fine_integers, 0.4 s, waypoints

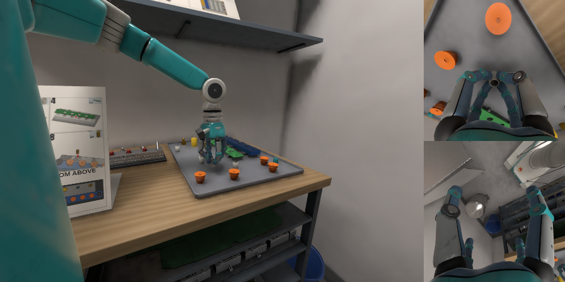R 448 -181 1046, 0 0 -100, 0 100 0, 126, tips 0 -73 123, 72 0 123, 0 72 123, -72 0 123. L 455 444 923, 1 0 -100, -96 29 -1, 15, tips 0 14 123, 14 0 122, 0 -15 123, -15 0 123. Base. Head 50 15. Camera 137 72 1117, 62 74 -26, 77 -64 0
44820,-18074,104635,-8,-31390,-6,12610,0,-7259,12320,7240,0,12327,0,7241,12326,-7239,0,12327,45487,44408,92285,-18644,25186,-183,1526,0,1372,12297,1425,0,12205,0,-1494,12296,-1520,0,12278,0,0,0,8715,2620

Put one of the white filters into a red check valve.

44808,-18079,104643,-7,-31385,-8,12610,0,-7253,12323,7235,0,12329,0,7235,12329,-7235,0,12329,45140,44956,97447,-18153,25559,-165,57,0,977,12126,1099,0,12039,0,-899,12050,-1078,0,12067,-6,1,-2,8713,2619
